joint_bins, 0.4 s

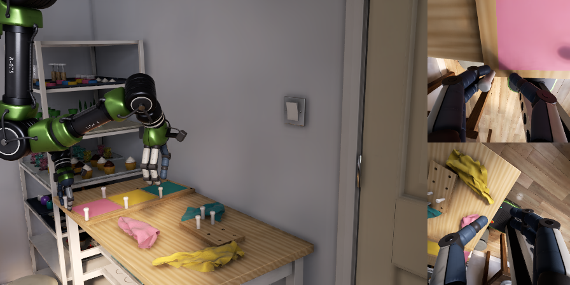R joints 46 -17 131 41 -103 113, 316 -365 1064, 0 0 -100, -82 -57 0, 38, tips 0 -28 145, 12 27 146, -12 27 147. L joints 28 -21 94 -152 90 -125, 268 281 819, 1 13 -99, -4 -99 -13, 34, tips 0 27 147, 12 -23 147, -12 -25 147. Torso joints 809. Base. Camera -204 -1304 1383, 59 78 -21, 80 -60 -3

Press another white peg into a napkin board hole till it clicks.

128 128 128 128 128 128 77 128 128 128 128 128 128 128 128 128 128 128 128 128 128 128 66 128 124 127 128 129 127 128 129 128 128 128 128 128
